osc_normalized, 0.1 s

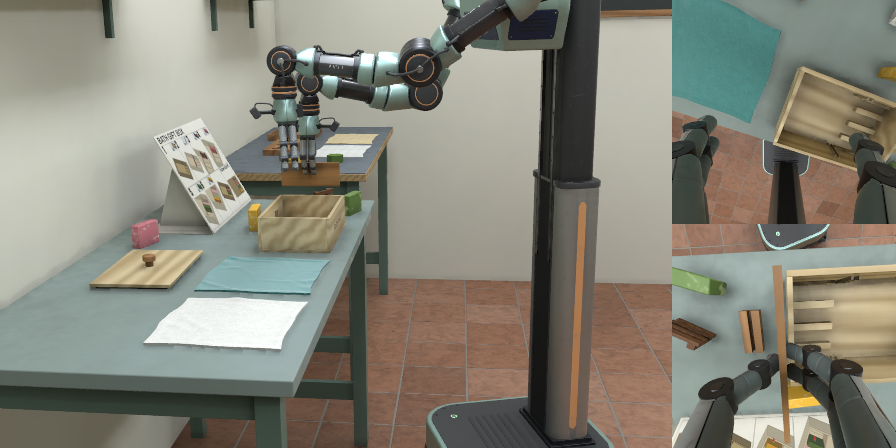R 531 -221 161, 0 0 -100, 29 96 0, 0, tips 0 -10 145, 12 7 146, -12 7 146. L 619 52 232, 0 0 -100, 0 -100 0, 126, tips 0 75 145, 12 -74 147, -12 -74 147. Base. Camera 802 2028 563, -14 -96 -24, -99 15 -2

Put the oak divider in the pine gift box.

[0.025, 0.105, -0.001, 0.000, 0.000, 0.000, 1.00, 0.000, 0.000, 0.000, 0.000, 0.000, 0.000, 0.000, 0.000, 0.000, 0.000, 0.000, 0.000, 0.000, 0.000, 0.000, -1.00, 0.000, 0.000, 0.000, 0.000, 0.000, 0.000, 0.000, 0.000, 0.000, 0.000, 0.000, 0.000]
